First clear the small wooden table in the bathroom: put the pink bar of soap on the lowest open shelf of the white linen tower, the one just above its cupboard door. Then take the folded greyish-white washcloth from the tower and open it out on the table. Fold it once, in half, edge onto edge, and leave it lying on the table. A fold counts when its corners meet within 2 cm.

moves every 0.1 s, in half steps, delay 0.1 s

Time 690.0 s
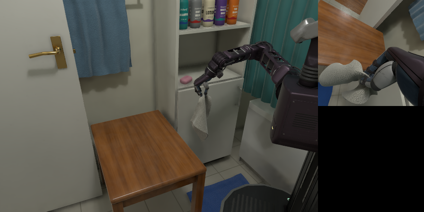C529 R555633515511599499401511512003t516522605i518537604m503537605r490538603l477539592e634585543

hold
hold
hold
hold
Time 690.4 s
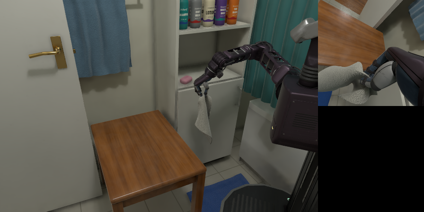C529 R555633515511599499401511512003t516522605i518537604m503537605r490538603l477539592e634585543

hold
hold
hold
hold
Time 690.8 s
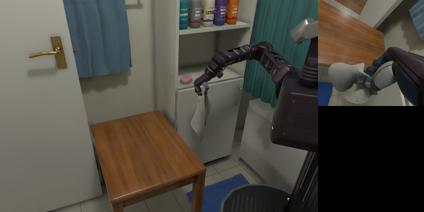C529 R555633515511599499401511512003t516522605i518537604m503537605r490538603l477539592e634585543

hold
hold
hold
hold
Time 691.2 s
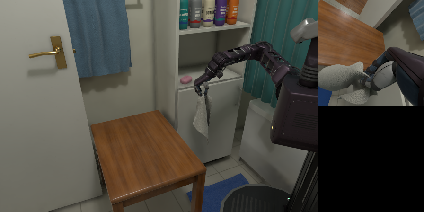C529 R555633515511599499401511512003t516522605i518537604m503537605r490538603l477539592e634585543

hold
hold
hold
R499500498
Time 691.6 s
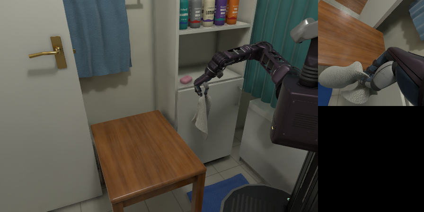C529 R555633515511599499401511512003t516522605i518537604m503537605r490538603l477539592e634585543

R499510498e502510499
R501526497e503526501
R501544497e503538501
R500552500e503546501
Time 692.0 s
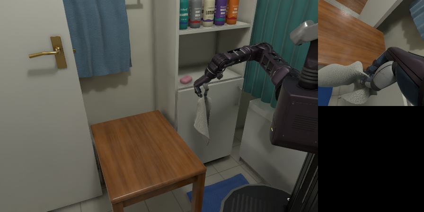C529 R555635515511599499401511512003t516522605i518537604m503537605r490538603l477539592e634587543

R499552498e503550501
R499548498e503550501
R501546497e503548501
R501540497e503544501
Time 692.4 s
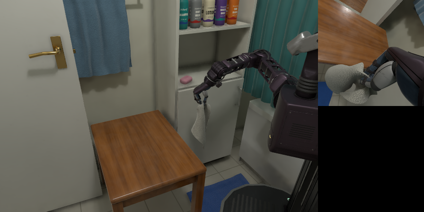C529 R555646515511599499401511512003t516522605i518537604m503537605r490538603l477539592e634596543

R501538497e503542501
R499538498e502540499
R500538500e502542499
R500526500e504538500
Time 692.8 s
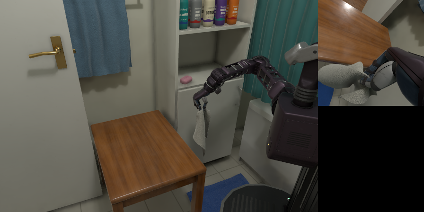C529 R555654515511599499401511512003t516522605i518537604m503537605r490538603l477539592e634605543

R499510498
hold
hold
hold
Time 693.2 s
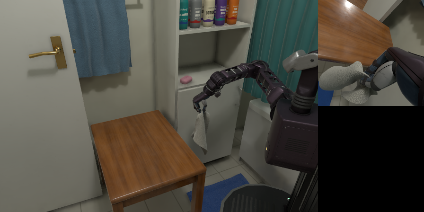C529 R555657515510599499401510512003t516522605i518537604m503537605r490538603l477539592e634609543

hold
hold
hold
hold
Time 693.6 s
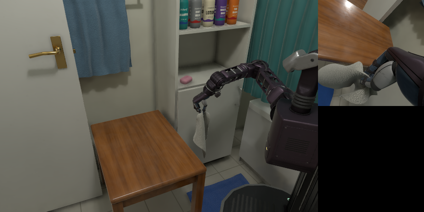C529 R555657515511599499401511512003t516522605i518537604m503537605r490538603l477539592e634609543

hold
hold
hold
hold
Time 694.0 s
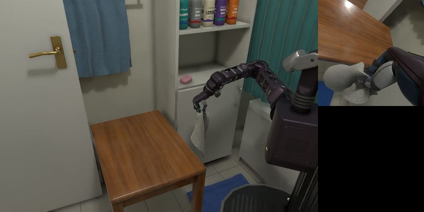C529 R555658515511599499401511512003t516522605i518537604m503537605r490538603l477539592e634609543

hold
hold
hold
hold
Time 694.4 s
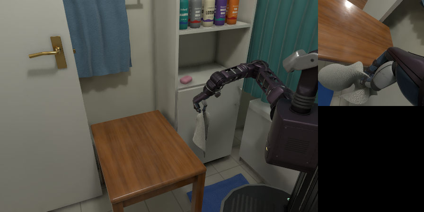C529 R555658515511599499401511512003t516522605i518537604m503537605r490538603l477539592e634609543

hold
hold
hold
hold
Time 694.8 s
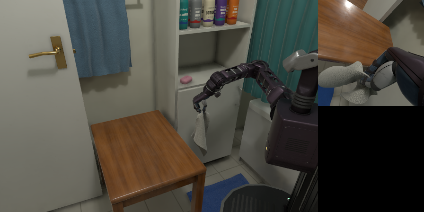C529 R555658515511599499401511512003t516522605i518537604m503537605r490538603l477539592e634609543

hold
hold
hold
hold
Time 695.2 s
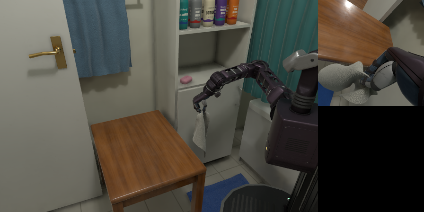C529 R555658515511599499401511512003t516522605i518537604m503537605r490538603l477539592e634609543

hold
hold
hold
hold
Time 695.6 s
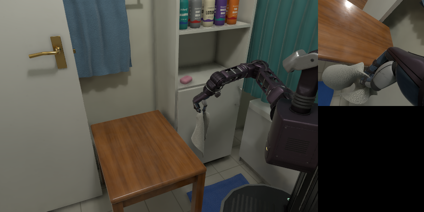C529 R555658515511599499401511512003t516522605i518537604m503537605r490538603l477539592e634609543

hold
hold
hold
hold
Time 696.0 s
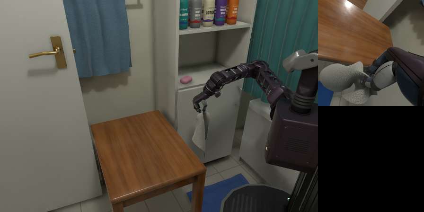C529 R555658515511599499401511512003t516522605i518537604m503537605r490538603l477539592e634609543

hold
hold
hold
hold
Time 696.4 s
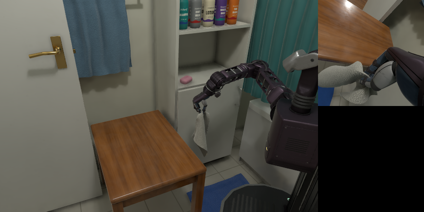C529 R555658515511599499401511512003t516522605i518537604m503537605r490538603l477539592e634609543

hold
hold
hold
hold
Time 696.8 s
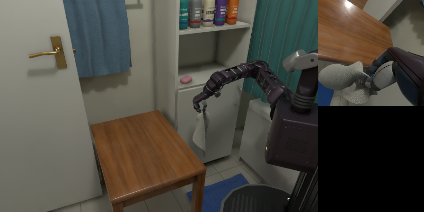C529 R555658515511599499401511512003t516522605i518537604m503537605r490538603l477539592e634609543

hold
hold
hold
hold
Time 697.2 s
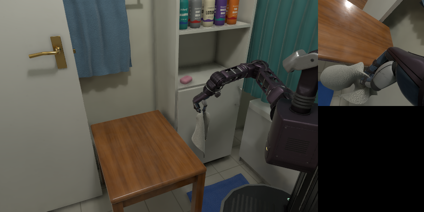C529 R555658515511599499401511512003t516522605i518537604m503537605r490538603l477539592e634609543

hold
hold
hold
hold
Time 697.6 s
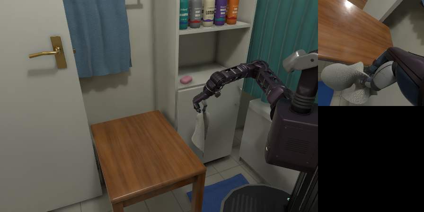C529 R555658515511599499401511512003t516522605i518537604m503537605r490538603l477539592e634609543

hold
hold
hold
hold
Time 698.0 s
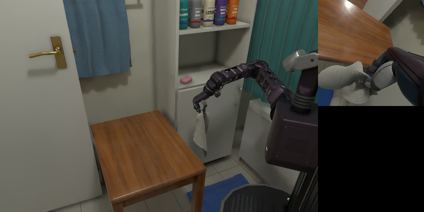C529 R555658515511599499401511512003t516522605i518537604m503537605r490538603l477539592e634609543

hold
hold
hold
hold
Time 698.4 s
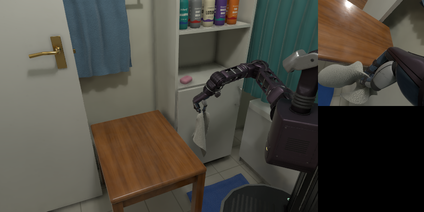C529 R555658515511599499401511512003t516522605i518537604m503537605r490538603l477539592e634609543

hold
hold
hold
hold
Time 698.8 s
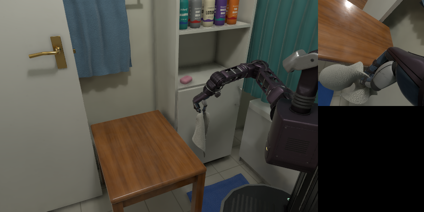C529 R555658515511599499401511512003t516522605i518537604m503537605r490538603l477539592e634609543

hold
hold
hold
hold
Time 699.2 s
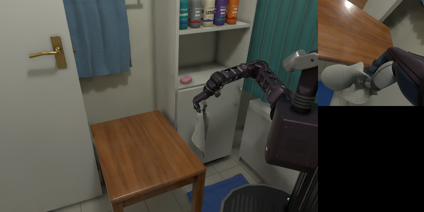C529 R555658515511599499401511512003t516522605i518537604m503537605r490538603l477539592e634609543

hold
hold
hold
hold
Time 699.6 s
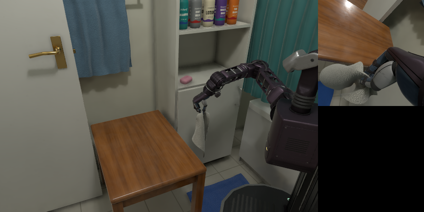C529 R555658515511599499401511512003t516522605i518537604m503537605r490538603l477539592e634609543

hold
hold
hold
hold
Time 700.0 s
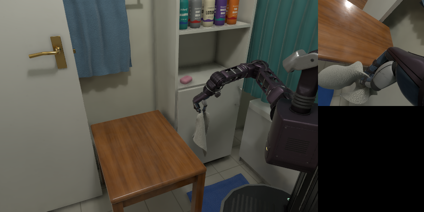C529 R555658515511599499401511512003t516522605i518537604m503537605r490538603l477539592e634609543

hold
hold
hold
hold
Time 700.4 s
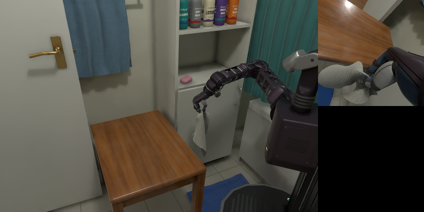C529 R555658515511599499401511512003t516522605i518537604m503537605r490538603l477539592e634609543

hold
hold
hold
hold
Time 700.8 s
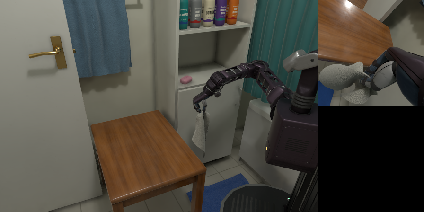C529 R555658515511599499401511512003t516522605i518537604m503537605r490538603l477539592e634609543

hold
hold
hold
hold
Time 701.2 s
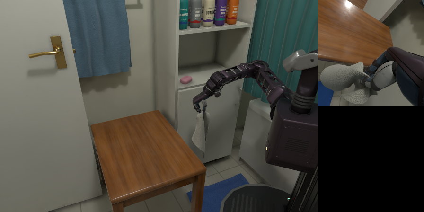C529 R555658515511599499401511512003t516522605i518537604m503537605r490538603l477539592e634609543

hold
hold
hold
hold
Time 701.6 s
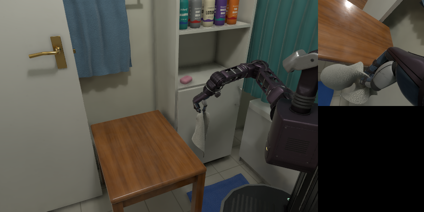C529 R555658515511599499401511512003t516522605i518537604m503537605r490538603l477539592e634609543

hold
hold
hold
hold
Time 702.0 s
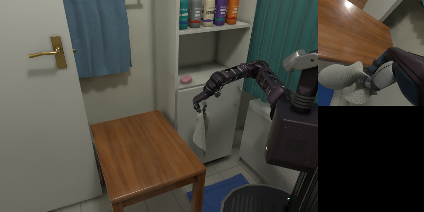C529 R555658515511599499401511512003t516522605i518537604m503537605r490538603l477539592e634609543

hold
hold
hold
hold
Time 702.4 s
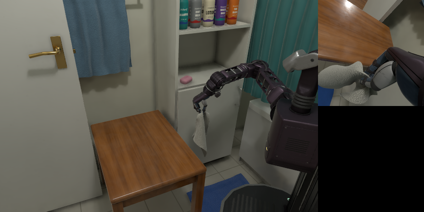C529 R555658515511599499401511512003t516522605i518537604m503537605r490538603l477539592e634609543

R502466499499500503500
R501430497501504506500
R496400495502506510500
R483392488502508510500
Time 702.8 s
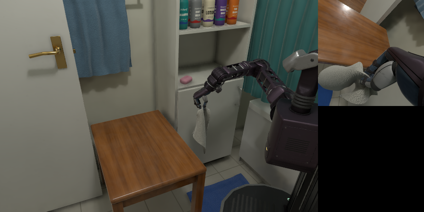C529 R555649514508600499401508514003t516522605i518537604m503537605r490538603l477539592e635608543

R459398477502508510500e461446482
R433414464502510510500e438438475
R413434454502510510500e419440466
R404452447503508512500e410452461
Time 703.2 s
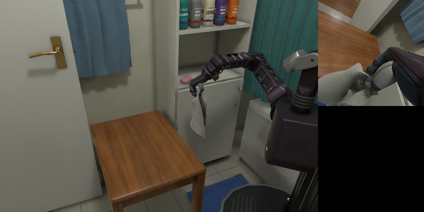C529 R545630510501600500402501520003t516522605i518538604m503537605r490538603l477539592e628598540

R399470442502506514500e410464457
R398482439504504518500
R397494437505502520500t498513497
R398500434505502520500
